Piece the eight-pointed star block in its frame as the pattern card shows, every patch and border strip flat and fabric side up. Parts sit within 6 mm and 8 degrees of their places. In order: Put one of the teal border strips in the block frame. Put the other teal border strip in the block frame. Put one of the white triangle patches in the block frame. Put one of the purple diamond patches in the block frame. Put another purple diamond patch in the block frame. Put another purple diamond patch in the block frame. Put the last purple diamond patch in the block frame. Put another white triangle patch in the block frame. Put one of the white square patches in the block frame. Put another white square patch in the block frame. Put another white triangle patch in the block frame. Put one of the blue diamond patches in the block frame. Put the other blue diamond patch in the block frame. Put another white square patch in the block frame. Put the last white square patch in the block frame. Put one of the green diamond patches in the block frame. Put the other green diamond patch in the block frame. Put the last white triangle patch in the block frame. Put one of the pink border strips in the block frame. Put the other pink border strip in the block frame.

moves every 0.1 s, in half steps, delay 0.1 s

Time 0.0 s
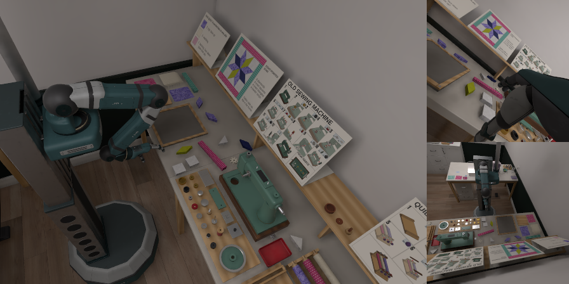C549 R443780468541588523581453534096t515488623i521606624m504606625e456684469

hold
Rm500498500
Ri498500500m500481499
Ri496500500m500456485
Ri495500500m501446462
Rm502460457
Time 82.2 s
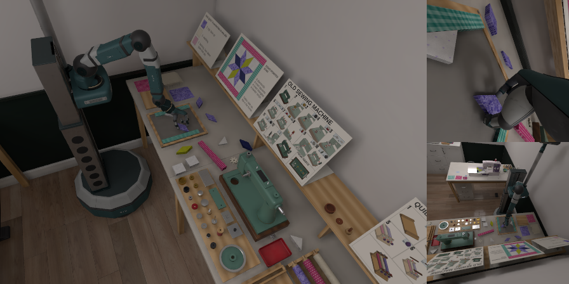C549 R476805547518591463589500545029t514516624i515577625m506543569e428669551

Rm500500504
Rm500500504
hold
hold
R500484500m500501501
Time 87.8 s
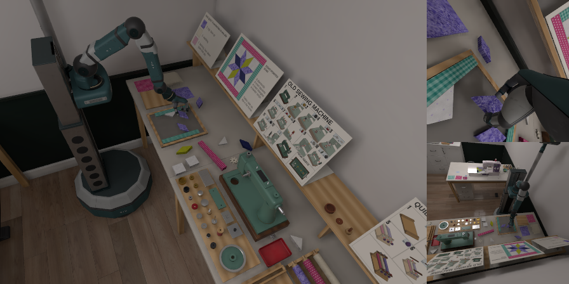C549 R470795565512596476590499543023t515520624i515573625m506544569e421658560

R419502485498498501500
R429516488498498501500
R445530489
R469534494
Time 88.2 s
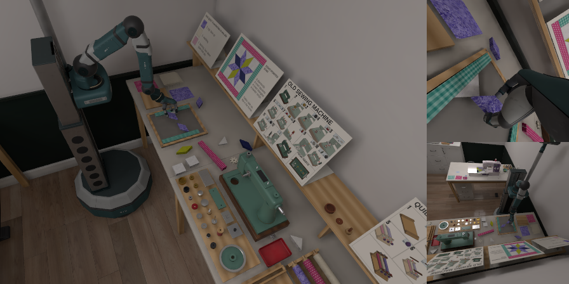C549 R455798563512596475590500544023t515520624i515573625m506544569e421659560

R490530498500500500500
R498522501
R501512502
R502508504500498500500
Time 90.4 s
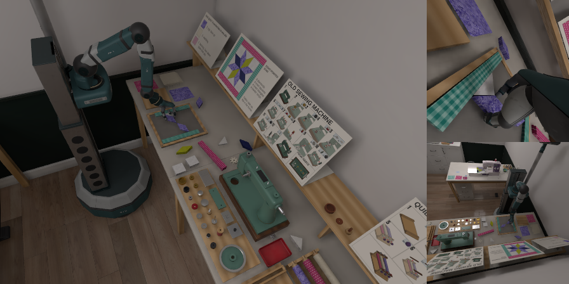C549 R454805565513596475589500546023t515520624i515573625m506544569e425665562

Rt500498500i500502500
Rt501496500i500504500
Rt501496500i500504500
Rt500498500i500503500m500500501
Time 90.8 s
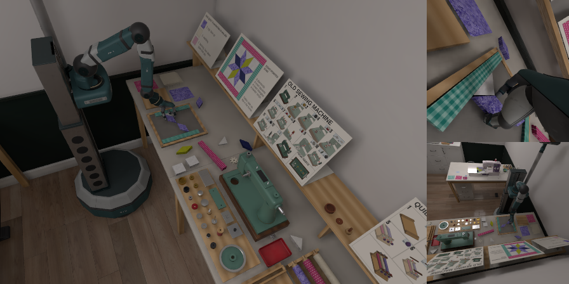C549 R454805565513596475589500546028t515517625i515576626m506544569e425665562

Rm500500503
Rm500500504
hold
Rm500500502
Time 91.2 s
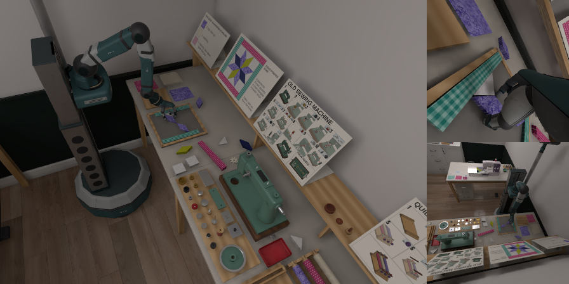C549 R454805565513596475589500546030t515516625i515578626m506544573e425665562

hold
Rm500500501
hold
R500492500
R500476500
R505458507500498500500
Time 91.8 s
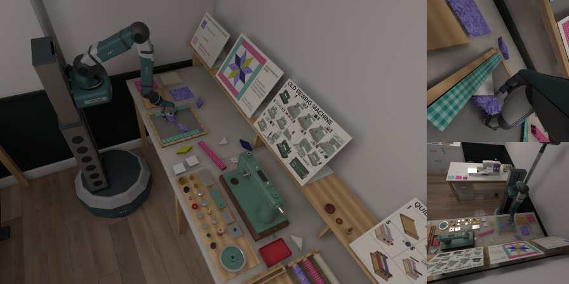C549 R454803565513596475589500546030t515516625i515578626m506544574e424663562

R518448516503498501500
R533456531505500502500t500497500i500503500
R551476547508500503500
R561494558508498503500
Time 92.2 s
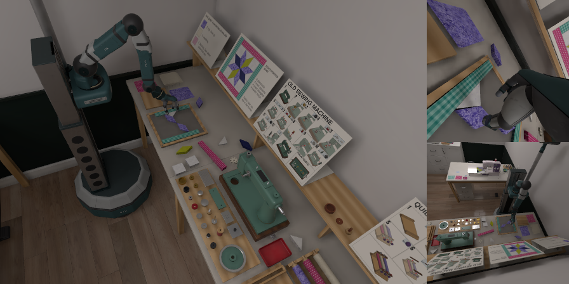C549 R461795571512597478589499546033t515514625i515580626m506544574e418656564

R565500563508500503500
R565500563509502505500
R567498562509502505500
R567496562508502503500
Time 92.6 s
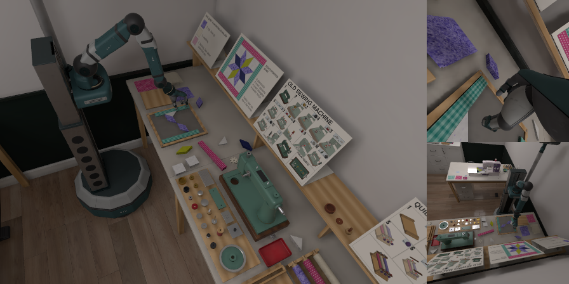C549 R475795584509598484589500546034t515513625i515581626m506544574e420658570

R566498565508502503500
R563498564508504503500
R564496561508504503500
R563498559508504503500
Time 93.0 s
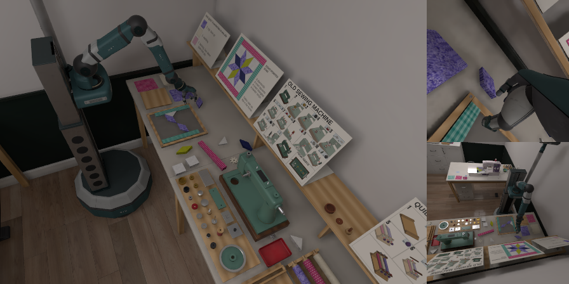C549 R488794597505599489590500544034t515513625i515581626m506544574e422664574

R564500561508506503500
R554516553508504503500
R535540535505504502500
R517552519
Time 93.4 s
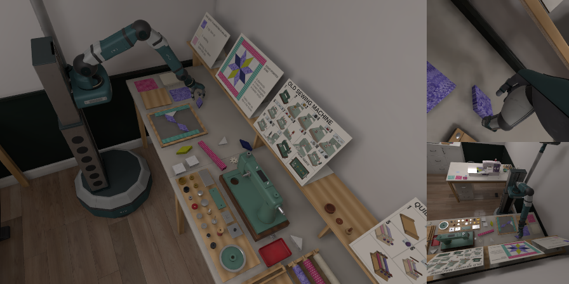C549 R499798607502600494591501541034t515513625i515581626m506544574e426673579

R508546508
R503530503
R500514500
hold
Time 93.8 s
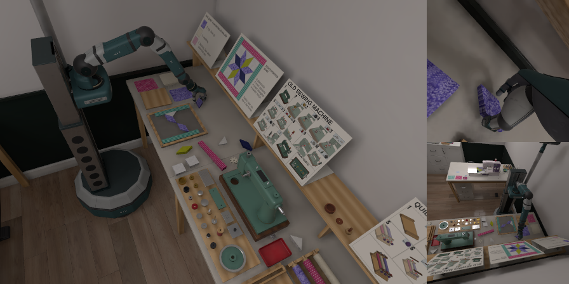C549 R500805608502600494591500541034t515513625i515581626m506544574e428679580

hold
hold
Rt500506500i500495500
hold
Ri500495500
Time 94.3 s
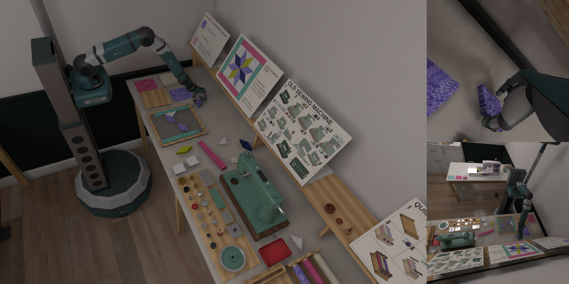C549 R500805608502600494591500541030t515516625i515578626m506544574e428679580

Rt500504500i500494500
Rt500504500i500494500
Rt500504500i500494500
Rt500502499i500496499
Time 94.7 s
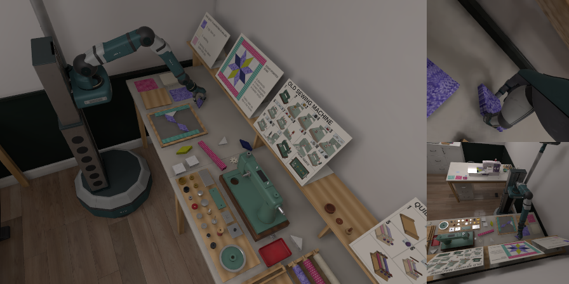C549 R500805608502600494591500541023t515519625i515573626m506544574e428679580

Rt500504499i501496499m500500498
Rm500500497
Rt500506499i500495499m500500497
Rm500500497
hold
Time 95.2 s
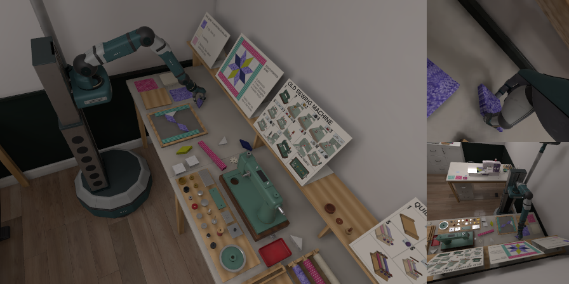C549 R500805608502600494591500541023t515520624i515572625m506544571e428679580

hold
R500486500
R500470500
R497452493502502499500
